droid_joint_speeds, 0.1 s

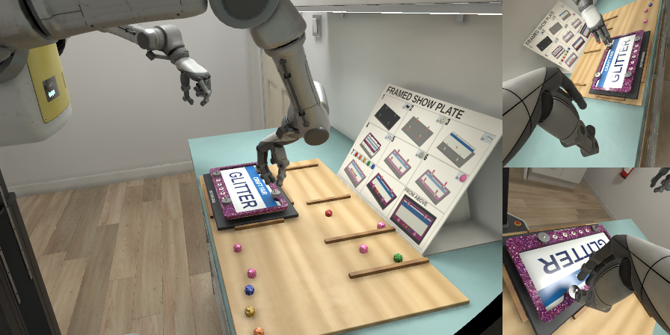R joints 97 25 -138 77 9 40 54, 581 8 85, 2 -2 -100, -52 85 -3, 15, tips 16 35 134, 26 66 135, 7 66 136, -11 44 72. L joints -20 96 2 138 83 -37 -1, 432 387 211, 0 0 -100, -71 70 0, 18, tips 16 -27 122, 17 -75 124, 7 -47 80, -11 -43 72. Torso joints 789. Base. Camera 364 -862 500, 17 91 -39, 98 -21 -7

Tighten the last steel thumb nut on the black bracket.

[0.05, 0.01, -0.01, 0.03, 0.02, 0.01, 0.01, 0.85, 0.000, 0.000, 0.000, 0.000, 0.000, 0.000, 0.000, 0.000, 0.000, 0.000, 0.000, 0.000, -0.06, 0.04, 0.12, 0.00, 0.09, -0.01, -0.02, 0.83, 0.000, 0.000, 0.000, 0.000, 0.000, 0.000, 0.000, 0.000, 0.000, 0.000, 0.000, 0.000, -0.024, 0.000, 0.000, 0.00]
